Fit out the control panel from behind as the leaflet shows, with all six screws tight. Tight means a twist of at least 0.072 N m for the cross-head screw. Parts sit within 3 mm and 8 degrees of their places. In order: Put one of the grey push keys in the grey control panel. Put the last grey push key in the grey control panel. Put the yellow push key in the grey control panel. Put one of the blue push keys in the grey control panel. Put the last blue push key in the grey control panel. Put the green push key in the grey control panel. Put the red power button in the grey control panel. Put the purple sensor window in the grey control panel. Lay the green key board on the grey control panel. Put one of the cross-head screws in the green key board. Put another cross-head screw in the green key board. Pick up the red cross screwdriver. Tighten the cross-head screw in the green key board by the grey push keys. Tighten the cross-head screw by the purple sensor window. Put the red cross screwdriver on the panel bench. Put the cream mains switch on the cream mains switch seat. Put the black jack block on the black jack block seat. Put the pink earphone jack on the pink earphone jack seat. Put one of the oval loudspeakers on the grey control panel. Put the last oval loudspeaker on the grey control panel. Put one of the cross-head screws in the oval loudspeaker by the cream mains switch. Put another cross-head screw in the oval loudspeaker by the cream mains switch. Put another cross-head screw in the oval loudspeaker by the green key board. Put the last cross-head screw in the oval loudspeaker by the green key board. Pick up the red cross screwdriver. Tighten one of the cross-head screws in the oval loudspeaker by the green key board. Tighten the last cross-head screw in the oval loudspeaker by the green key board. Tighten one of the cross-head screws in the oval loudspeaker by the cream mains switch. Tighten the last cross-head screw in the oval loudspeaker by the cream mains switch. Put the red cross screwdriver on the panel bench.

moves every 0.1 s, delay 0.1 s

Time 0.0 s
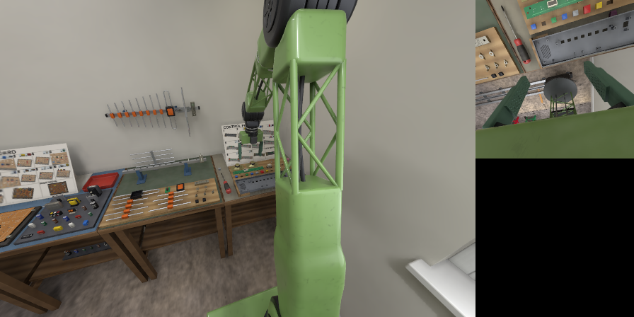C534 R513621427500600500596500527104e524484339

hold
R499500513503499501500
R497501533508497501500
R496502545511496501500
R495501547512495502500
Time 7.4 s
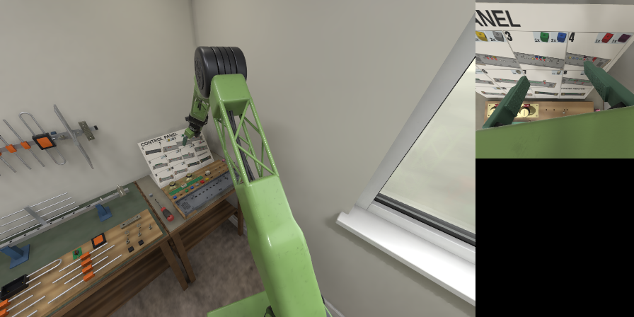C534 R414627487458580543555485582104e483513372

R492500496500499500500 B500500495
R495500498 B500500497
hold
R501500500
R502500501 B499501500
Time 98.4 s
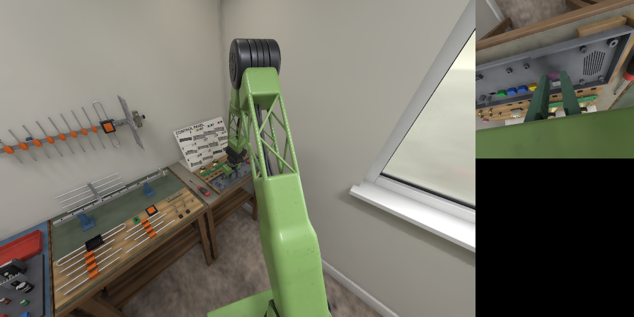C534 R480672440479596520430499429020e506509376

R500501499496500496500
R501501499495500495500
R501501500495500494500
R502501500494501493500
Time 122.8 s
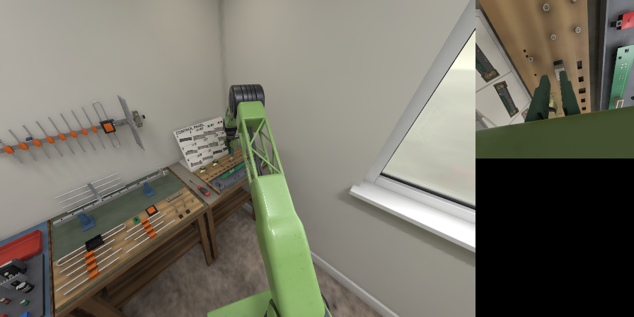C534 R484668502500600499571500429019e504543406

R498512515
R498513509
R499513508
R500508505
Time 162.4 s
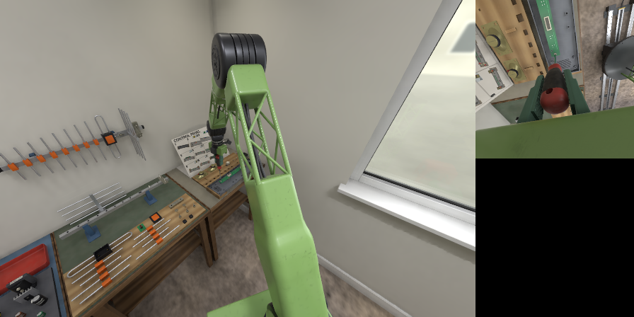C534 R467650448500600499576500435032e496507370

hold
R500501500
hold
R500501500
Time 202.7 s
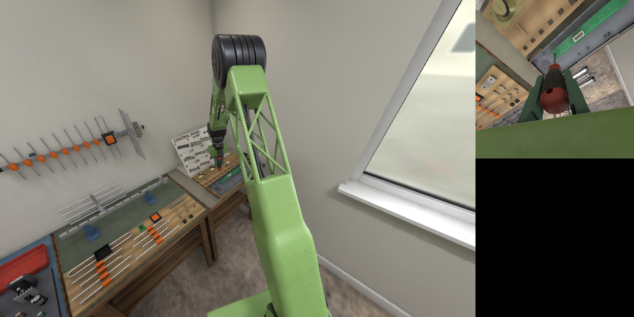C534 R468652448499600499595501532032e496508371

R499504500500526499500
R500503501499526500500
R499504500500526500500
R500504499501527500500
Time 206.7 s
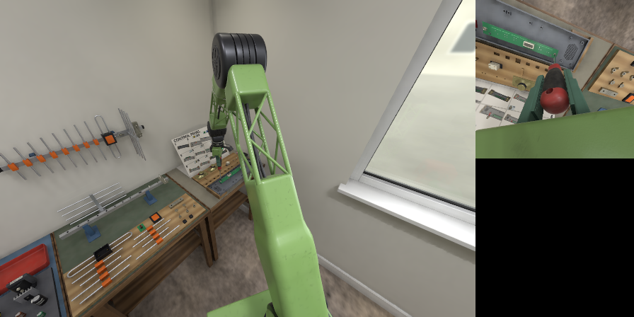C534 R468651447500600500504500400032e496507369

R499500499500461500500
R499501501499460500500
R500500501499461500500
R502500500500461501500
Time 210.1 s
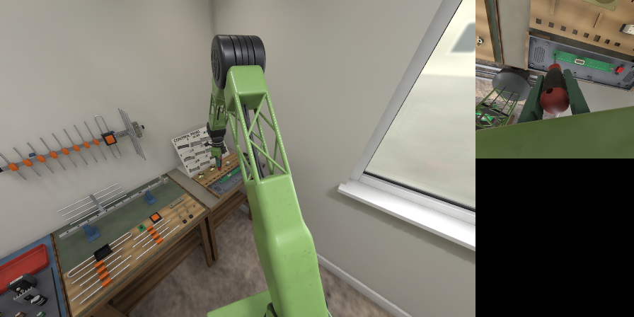C534 R468652448501600499522501598032e495508370

hold
R500502500
hold
hold
R500503500
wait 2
R500504500500506500500
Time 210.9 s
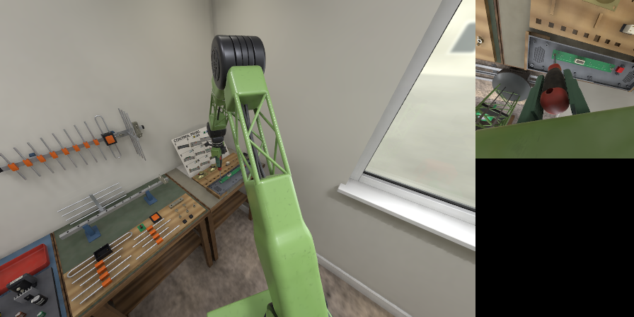C534 R468652448501600499522501598032e495508371

R500504500500516500500
R500503500500523500500
R500504500500526500500
R500504500500527500500
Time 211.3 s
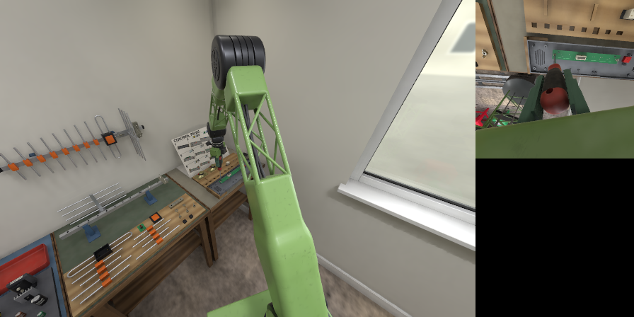C534 R468652448501600499546501589032e495508371

R500503500500526500500
R500503500500526500500
R500504500500527500500
R500504500500527500500
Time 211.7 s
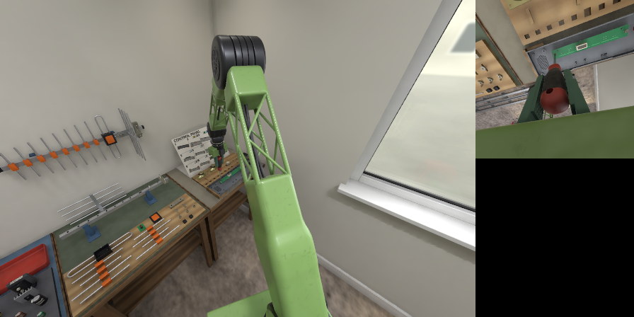C534 R468652448500600499577500563032e495508371

R500504500500526500500
R500503500500526500500
R500503500500526500500
R500504500500526500500
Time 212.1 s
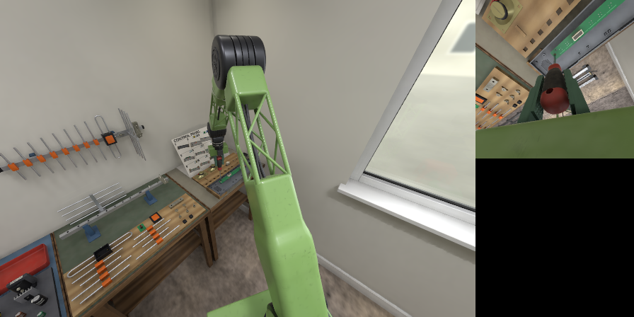C534 R468652448500600499594500533032e495508371

R500504500500527500500
R500504500500527500500
R500503500500526500500
R500504500500526500500
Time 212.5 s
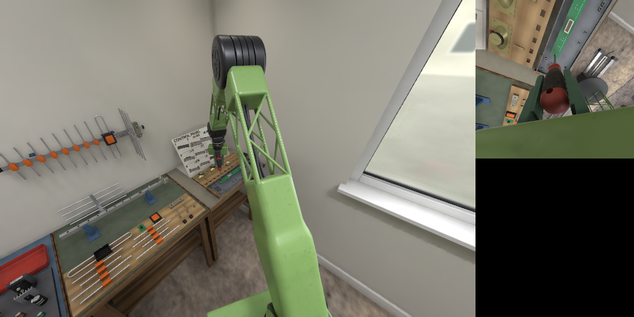C534 R468652448500600499599500488032e496508371

R500504500500526500500
R500503500500526500500
R500504500500527500500
R500504500500527500500
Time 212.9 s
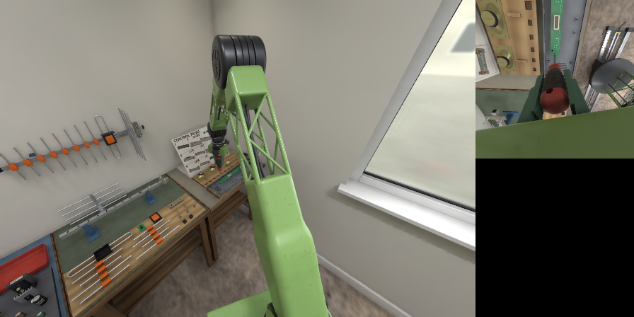C534 R468652448500600499587500451032e496508371

R500503500500526500500
R500504500500526500500
R500504500500526500500
R500504500500526500500
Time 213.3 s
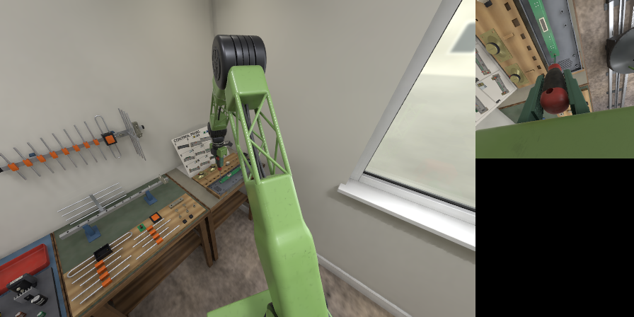C534 R468652448499600500561500421032e496508371

R500503500500527500500
R500504500500527500500
R500504500500526500500
R500504500500526500500
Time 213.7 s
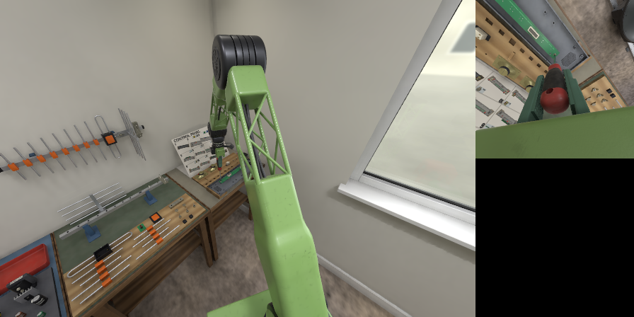C534 R468652448499600500525500403032e496508371

R500503500500526500500
R500504500500526500500
R500504500500527500500
R499501500500520499500
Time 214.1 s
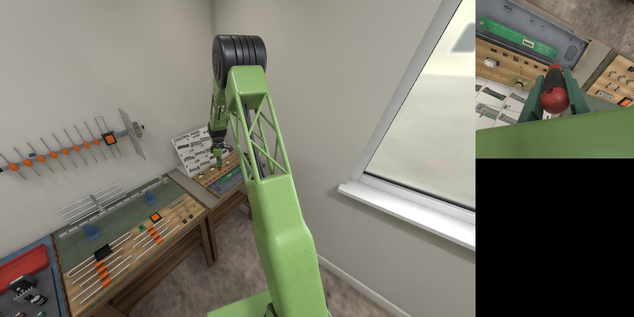C534 R468652448499600500485500401032e496508371

R500499500500507500500
R500499500500498500500
R500499500500496500500
R500499500500496500500
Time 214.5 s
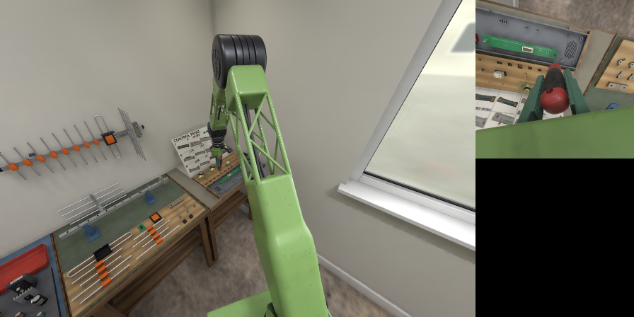C534 R468652448500600500475500403032e496507370

R500498500
R500497500
R500497500
hold
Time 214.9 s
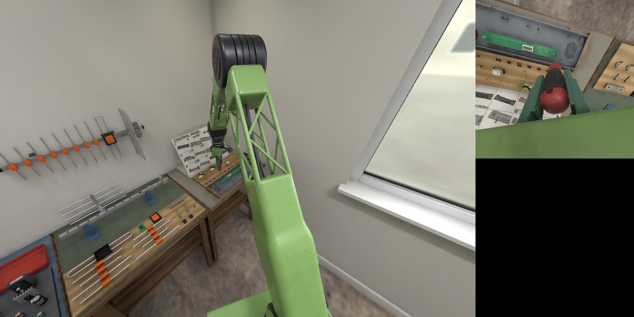C534 R468651448500600500479500402032e496507370

hold
hold
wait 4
R500499500500491500500
R500499500500475500500
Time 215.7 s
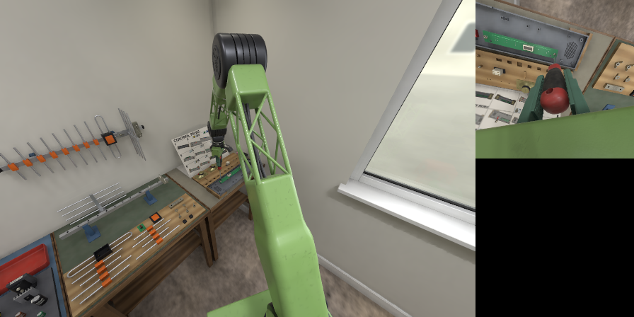C534 R468651448500600500481500402032e496507370

R499500500500464500500
R499500500500461500500
R500500499500461500500
R500499499500461500500
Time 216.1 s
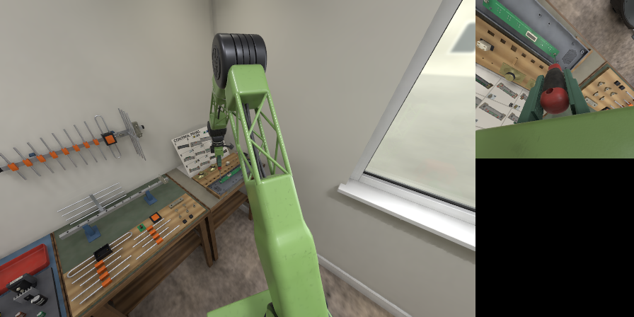C534 R468651448500600500534500406032e496507370

R500500500500461500500
R501500500500460501500
R501500500500460501500
R500500500500461500500
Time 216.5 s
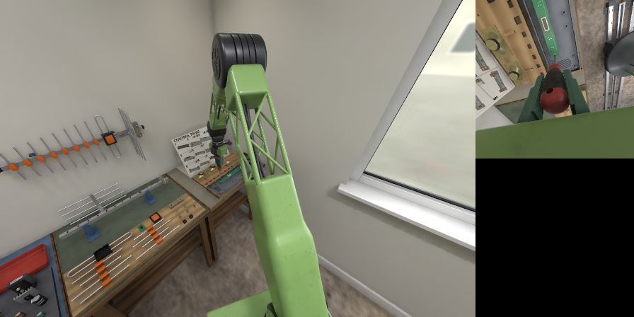C534 R468651447499600500582501443032e496507370

R499500500500461499500
R500500500500461500500
R500500499500461500500
R500500499500460500500
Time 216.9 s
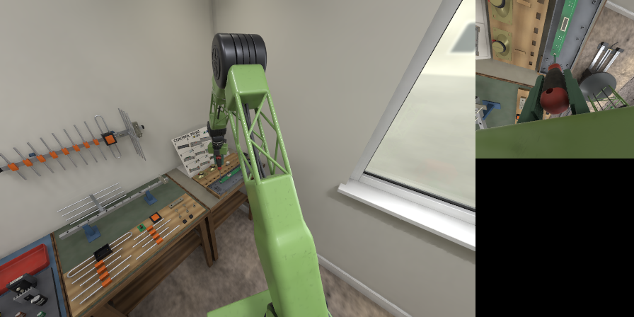C534 R468651447500600499600500500032e496507370

R500499501499460500500
R501499502499460500500
R500500500500460500500
R499500499500459500500
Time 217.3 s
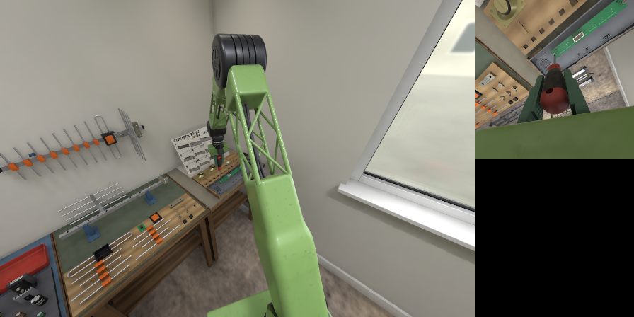C534 R468651448500600499581501558032e496507370

R500500500500459500500
R500500500500460500500
R500499499500461500500
R500500500500472500500
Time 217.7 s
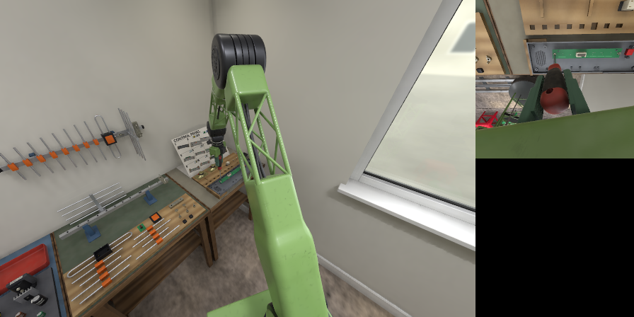C534 R468651447501600499539501592032e495507370

R500500500500488500500
hold
hold
hold
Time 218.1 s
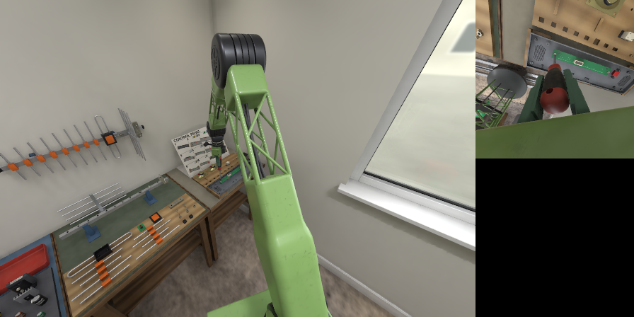C534 R468651447501600499514501599032e495507370

hold
R500501500
R500502501
R500502501
R500502500
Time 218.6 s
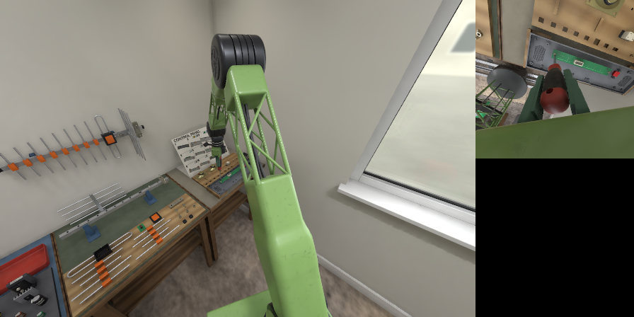C534 R468651447501600499514501599032e495507370

R500502500
R500502500
R500502500
hold
R500502500
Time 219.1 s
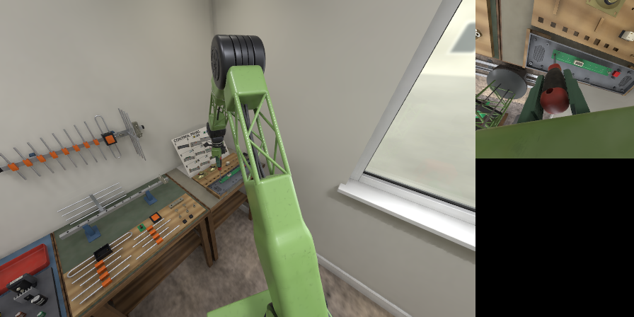C534 R468652447501600499514500599032e495508370

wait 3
R500503500
hold
hold
R500503499500503500500
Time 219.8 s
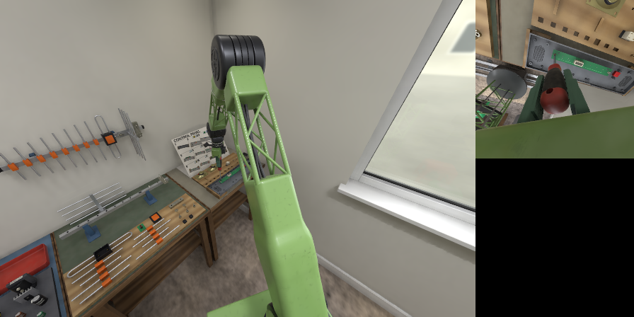C534 R467652448501600499514500599032e495508371

R500503499500513500500
R500503501499523500500
R500504501499526500500
R500504500500526500500
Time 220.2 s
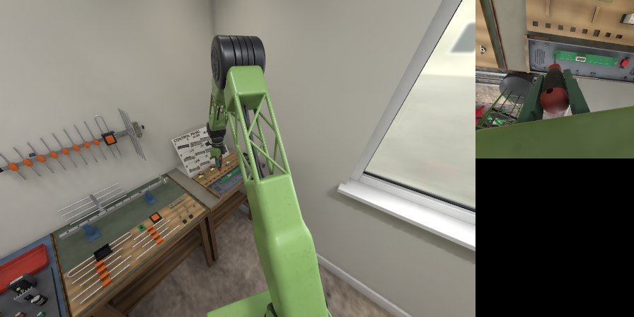C534 R467652448501600499542501591032e495508371

R500503498501526500500
R500503500500526500500
R500504501499527500500
R500504499500527500500
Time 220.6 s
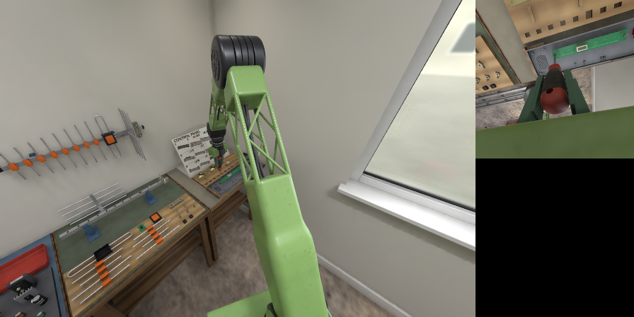C534 R468652448501600499574500567032e495508371

R500504500500526500500
R500504500500526500500
R500504499500526500500
R500504500500526500500
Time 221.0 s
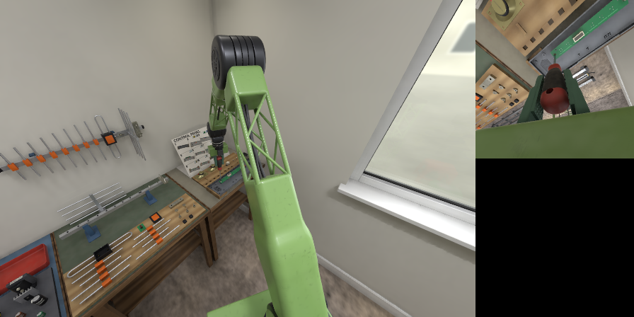C534 R468652448500600500594500533032e495508371

R500503501499527500500
R500504500500527500500
R500504499501526500500
R500504500500526500500
